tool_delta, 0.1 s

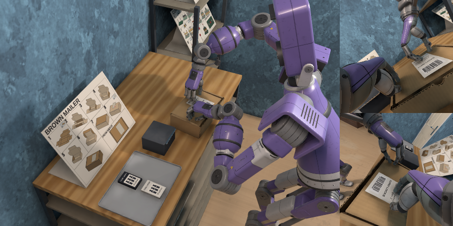R 130 1151 1354, 17 98 10, -59 18 -79, 29, tips 15 25 124, 21 69 125, 4 69 125, -12 69 122. L 111 1154 1210, -36 90 22, 76 43 -49, 8, tips 15 -36 124, 21 -59 125, 4 -59 125, -12 -60 122. Base. Camera 2067, 0 68 73, 100 0 0

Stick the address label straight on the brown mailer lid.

R500501507501501500508t500500500i500500500m499516504r500500500 L500500504500500500502t500502501i500501500m500500500r500500500 B500500500
